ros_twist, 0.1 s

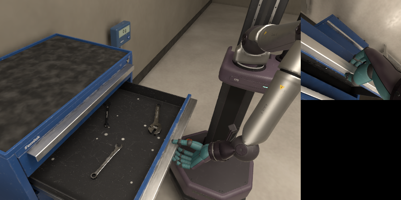R 498 -174 63, -1 -100 1, 0 -1 -100, 7, tips 15 30 124, 21 55 125, 5 50 124, -13 54 123, -28 63 109. Camera 1016 -75 659, -74 -29 -61, -40 92 5

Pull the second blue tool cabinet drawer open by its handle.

twist: {linear: {x: 0.001, y: 0.073, z: -0.001}, angular: {x: 0.00, y: 0.00, z: 0.00}}
gripper: {position: 0.000}
thumb: {thumb_x: 0.000, thumb_y: 0.000, thumb_z: 0.000}
index: {index_x: 0.000, index_y: 0.000, index_z: 0.000}
middle: {middle_x: 0.000, middle_y: 0.000, middle_z: 0.000}
ring: {ring_x: 0.000, ring_y: 0.000, ring_z: 0.000}
little: {little_x: 0.000, little_y: 0.000, little_z: 0.000}
